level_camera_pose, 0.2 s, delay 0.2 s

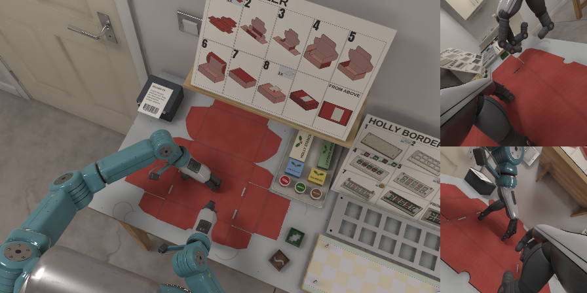R -36 1359 326, 8 97 21, 36 -23 91, 28, tips 16 17 107, 16 76 107, 6 44 75. L -63 1405 465, 2 100 0, -94 1 33, 88, tips 15 5 124, 21 -98 126, 4 -98 125. Base. Camera 2281, 0 92 39, 100 0 0
R491840332508597521536477591028t500500500i500500500m500500500 L484851366502600500406501533088t500500500i500500500m500500500 B500500500

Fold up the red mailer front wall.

R490844330508597521536477591027 L484853366501600500406501533088t501500500i500501500m500499500
